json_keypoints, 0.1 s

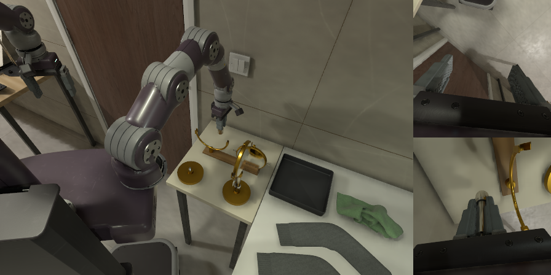R 432 -463 126, -1 0 -100, -78 62 1, 15. L 339 91 419, 0 0 -100, 0 100 0, 94. Base. Camera -332 -322 891, 67 -7 -74, -10 -100 0
{"right": {"points": [433.0, -463.7, 245.7, 446.2, -474.4, 125.6, 418.6, -452.3, 125.8]}, "left": {"points": [339.0, 91.2, 538.5, 338.8, 148.3, 418.6, 338.8, 34.3, 418.5]}, "base": [0.0, 0.0, 0.000]}

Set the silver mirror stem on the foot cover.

{"right": {"points": [405.9, -420.5, 249.3, 414.5, -424.1, 129.3, 395.8, -416.6, 129.4]}, "left": {"points": [338.1, 91.8, 538.7, 338.1, 148.6, 418.6, 338.1, 34.6, 418.7]}}
